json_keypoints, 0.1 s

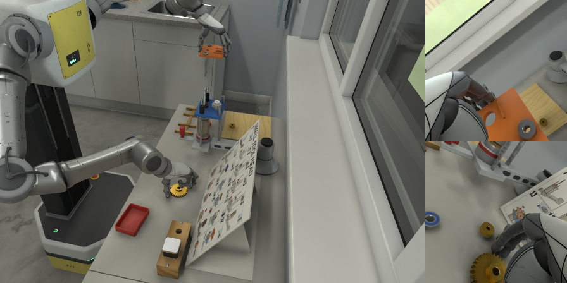R 560 -228 16, 1 1 -100, 70 71 1, 72, tips 11 5 134, 26 93 135, 7 94 135, -11 43 68. L 572 251 341, 0 0 -100, -100 -1 0, 91, tips 10 2 134, 25 -106 136, 6 -104 136, -11 -105 131. Base. Camera 779 -954 816, -12 78 -61, 98 19 5
{"right": {"points": [558.8, -229.2, 135.5, 527.7, -260.9, 14.8, 592.7, -195.4, 16.2], "thumb": [11.1, 4.9, 134.0], "index": [25.9, 93.0, 135.4], "middle": [6.7, 93.8, 135.2], "ring": [-10.6, 43.3, 68.0]}, "left": {"points": [572.1, 250.4, 460.6, 516.4, 250.1, 340.6, 627.6, 250.9, 340.5], "thumb": [10.0, 2.0, 134.0], "index": [25.1, -106.5, 136.4], "middle": [6.3, -104.3, 136.0], "ring": [-11.5, -105.2, 131.5]}, "base": [0.0, 0.0, 0.000]}

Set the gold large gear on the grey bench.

{"right": {"points": [558.5, -230.0, 136.0, 526.9, -262.0, 15.2, 593.2, -195.2, 16.8], "thumb": [10.5, 3.0, 133.8], "index": [25.9, 93.2, 135.4], "middle": [6.7, 93.5, 135.5], "ring": [-10.6, 43.7, 70.5]}, "left": {"points": [572.0, 250.1, 461.5, 523.9, 250.1, 341.5, 619.9, 250.7, 341.4], "thumb": [7.5, -20.1, 134.9], "index": [24.4, -96.9, 138.1], "middle": [6.1, -97.4, 136.0], "ring": [-11.5, -101.3, 131.8]}}
